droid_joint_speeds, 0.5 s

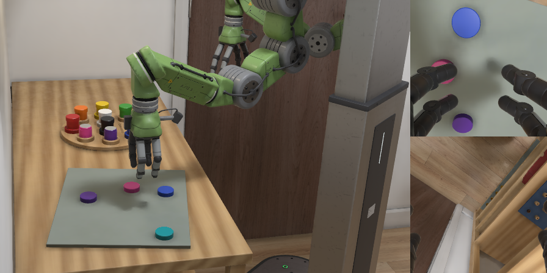R joints -17 -36 90 64 105 165 32, 410 -97 140, 0 0 -100, 0 100 0, 126, tips 18 -74 147, 18 74 147, -18 74 147, -18 -74 147. L joints 77 -14 67 62 113 156 1, 178 591 97, 1 -1 -100, -82 58 -1, 44, tips 19 30 146, 18 -29 146, -18 -30 146, -18 30 146. Torso joints 679. Base. Camera -798 1706 802, 54 -75 -39, -80 -60 5

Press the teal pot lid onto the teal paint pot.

[0.00, 0.00, 0.00, 0.00, 0.00, 0.00, 0.00, 0.00, 0.000, 0.000, 0.000, 0.000, 0.000, 0.000, 0.000, 0.000, 0.000, 0.000, 0.000, 0.000, 0.49, 0.57, -0.37, -0.30, 0.22, -0.26, -0.16, 0.65, 0.000, 0.000, 0.000, 0.000, 0.000, 0.000, 0.000, 0.000, 0.000, 0.000, 0.000, 0.000, 0.000, 0.000, 0.000, 0.000]
